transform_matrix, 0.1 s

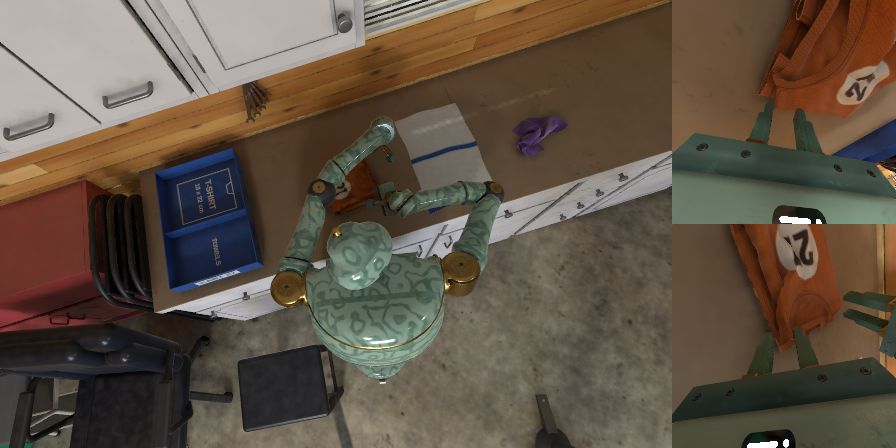R 429 -48 60, 50 37 -78, 79 16 59, 28. L 590 -2 58, 6 40 -92, -55 78 30, 29. Base. Camera -69 7 1246, 32 8 -94, -7 -99 -11
right matrix: -0.339 0.794 0.504 0.429 0.917 0.159 0.366 -0.048 0.211 0.586 -0.782 0.060; gripper: 0.028
left matrix: -0.835 -0.547 0.056 0.590 -0.484 0.780 0.395 -0.002 -0.260 0.303 -0.917 0.058; gripper: 0.029
base: 0.000 0.000 0.000

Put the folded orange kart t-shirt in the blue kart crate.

right matrix: -0.342 0.843 0.416 0.427 0.923 0.218 0.317 -0.056 0.177 0.492 -0.852 0.080; gripper: 0.033
left matrix: -0.810 -0.582 0.066 0.587 -0.536 0.782 0.319 0.001 -0.237 0.224 -0.945 0.077; gripper: 0.034
